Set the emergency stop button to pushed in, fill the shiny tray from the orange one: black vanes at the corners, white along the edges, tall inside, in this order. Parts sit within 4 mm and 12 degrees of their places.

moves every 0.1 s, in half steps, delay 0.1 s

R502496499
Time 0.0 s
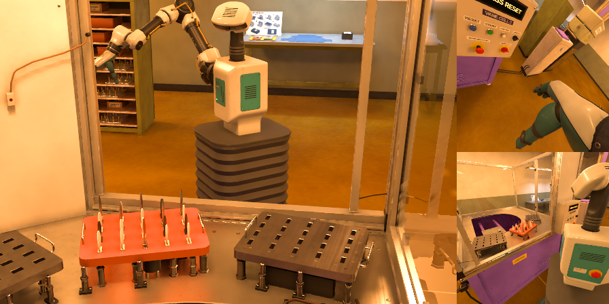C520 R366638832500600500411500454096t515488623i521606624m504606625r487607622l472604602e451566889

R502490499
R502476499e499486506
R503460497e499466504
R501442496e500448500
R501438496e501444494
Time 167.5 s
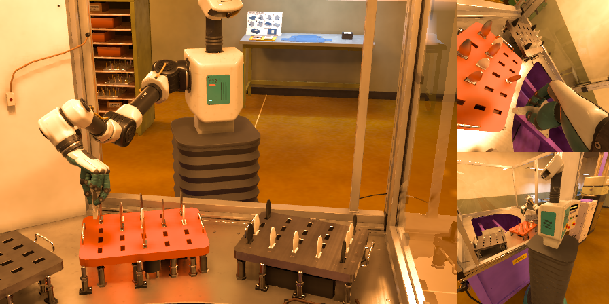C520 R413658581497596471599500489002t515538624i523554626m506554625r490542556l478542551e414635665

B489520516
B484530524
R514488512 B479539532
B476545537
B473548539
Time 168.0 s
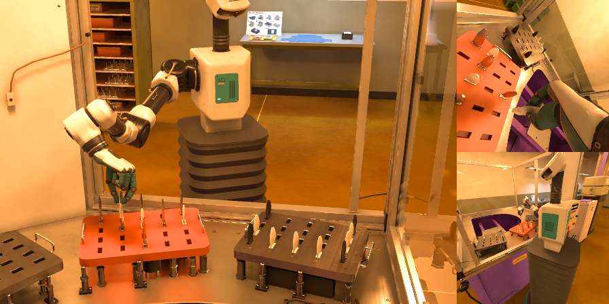C520 R434658584499596471600500496002t515538624i523554626m506554625r490542556l478542551e431636669

B473548540
B474547539
B477543535
B480536529
Rt501513496m500495498r499501499 B485527523
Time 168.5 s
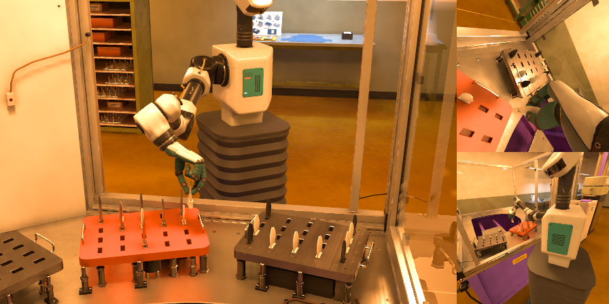C520 R479658598503595470599500510002t515538624i523554626m506554625r490542556l478542551e463635680

B491517515
B496507506
hold
hold
hold
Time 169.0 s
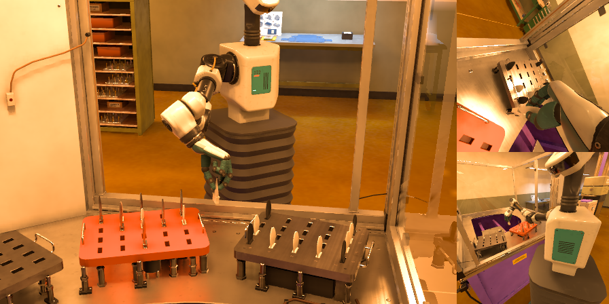C520 R493658603504596471599500515002t515538624i523554626m507555625r489543556l478542551e474635685

hold
hold
hold
hold
hold
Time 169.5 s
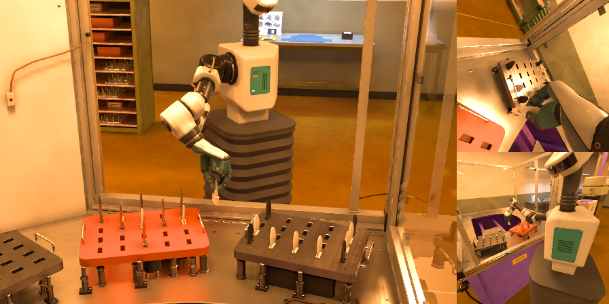C520 R493658603504596471599500515002t515538624i523554626m507555625r489543556l478542551e473636685

hold
hold
R523494508500506500500
R548496512500512500500
R583496515498520500500
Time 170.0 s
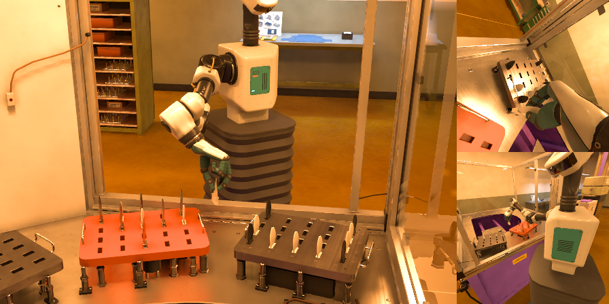C520 R494658603504596471599500514002t515538624i523554626m507555625r489543556l478542551e474636685

R608496515499526498500
R624496517499530498500
R626496517499530498500
R628496518499530498500
R626494517499532498500
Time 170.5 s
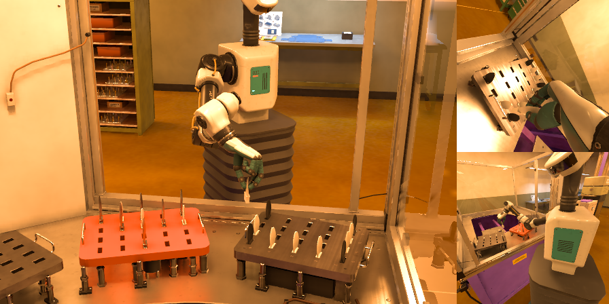C520 R518658606499595470600499493002t515538624i523554626m507555625r489543556l478542551e487647689

R623496519500532500500
R623496519498532500500
R624496517498530500500
R626496517499530498500
R624496517499530498500
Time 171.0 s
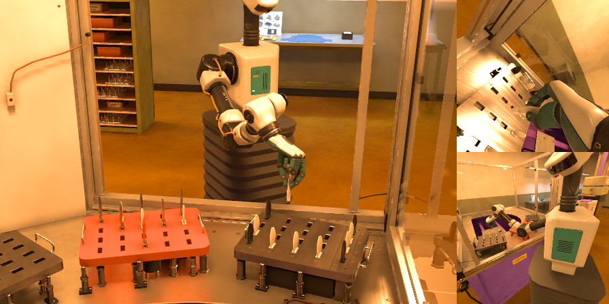C520 R549658609492595471594497466002t515538624i523554626m507555625r489543556l478542551e513650696

R622502516498530500500
R606526514498526500500
R583552513498522500500
R549580508
R521590505498506500500
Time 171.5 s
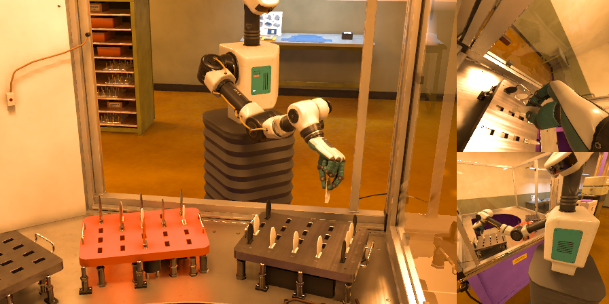C520 R576663612487595473584496445002t515538624i523554626m507555625r489543556l478542551e533646705

R503582503
R501562504
R501530502
hold
hold
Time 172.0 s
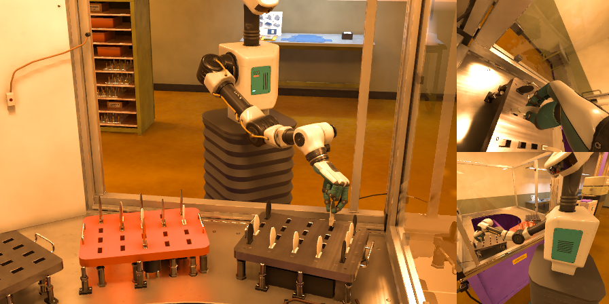C520 R578681613486595473582496443002t515538624i523554626m507555625r489543556l478542551e533651708

hold
R499498504496500501500
R499500504491502504500
R501502504489502503500
R503502503489502503500
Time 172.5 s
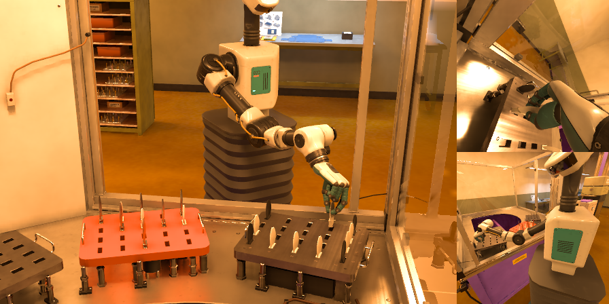C520 R578682613485594469582495443002t515538624i523554626m507555625r489543556l478542551e533653709

R502506500491500502500
R500510498
R499512498
R500508498
R502506500
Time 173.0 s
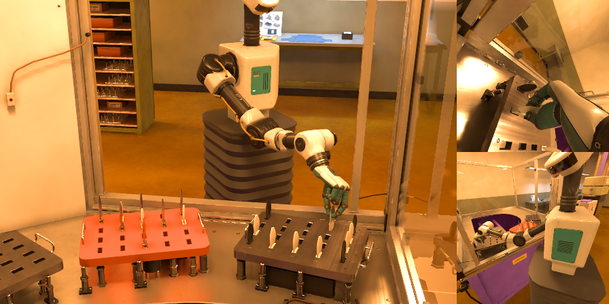C520 R578684612484592465582493443002t515538624i523554626m507555625r489543556l478542551e533654711

R501504502
hold
hold
hold
R499506504
R501516504
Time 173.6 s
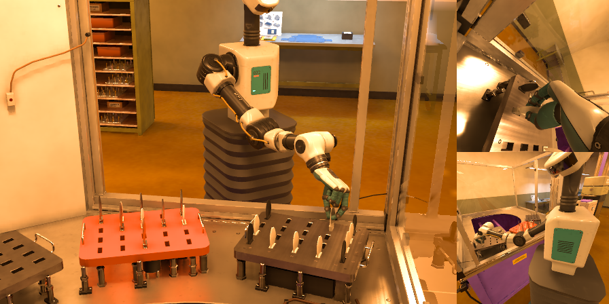C520 R578686611484592465582493443002t515538624i523554626m507555625r489543556l478542551e533654711

R501520504
R501510502
hold
hold
R501498502t500510497i499494498m499496499
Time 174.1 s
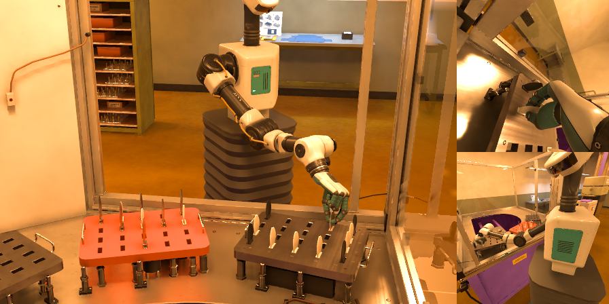C520 R578689611484592465582493443002t515538624i523554626m507555625r489543556l478542551e532655711

R501496502t500503499i500498499m500499499
R504494501t500499500i500501500m500501500
R504490501t500497500i500503500m500503500
R504472501t500495500i500505500m500505500
R500450502t500488500i500513500m500512500r500498504l500499502
R493416504t500491500i500511500m500510500r500499504l501498505
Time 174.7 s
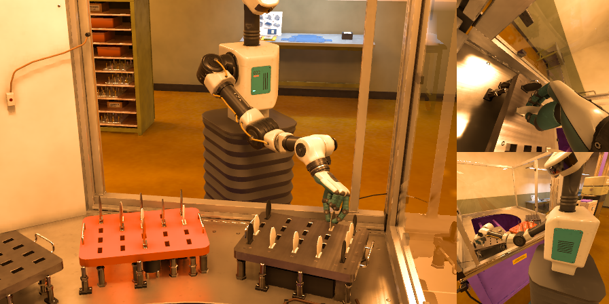C520 R579687611484592465582493443008t515534624i524557626m506558625r489543556l478542551e533654711

R478400505500498500500t500495500r500498507l500499504
R443416504502494500500i500502500
R406452505502490500500r500500504l501498503
R381482507504488501500r500500502l501498503
R375492506504488501500r500500502l501499503
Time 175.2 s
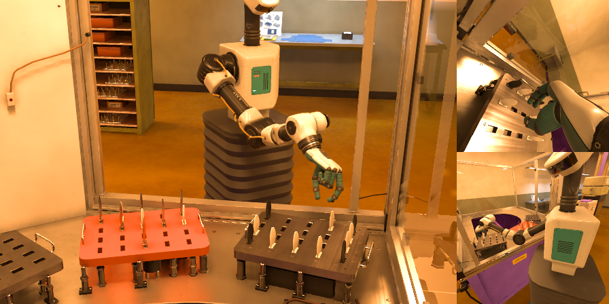C520 R569670612485592465584493446026t515526624i524568626m506567625r490541563l478540556e529655708

R373498505503488503500r500500502
R377498506503486503500r500500502
R376498508504486501500
R374496508504488501500l500500501
R374498508504488501500
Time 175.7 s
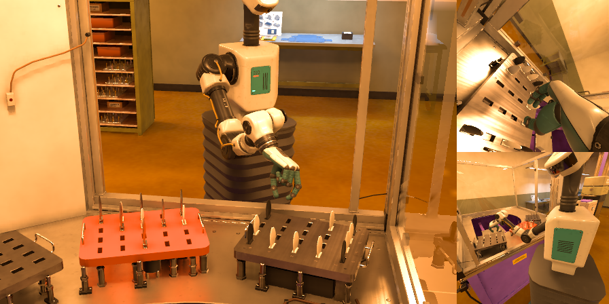C520 R538669612488593465589495455026t515526624i524567626m506568625r490541566l479539559e506664704

R377496506504488501500
R375496506504486501500
R377496506504486501500
R376498508504488501500
R376496508504488501500
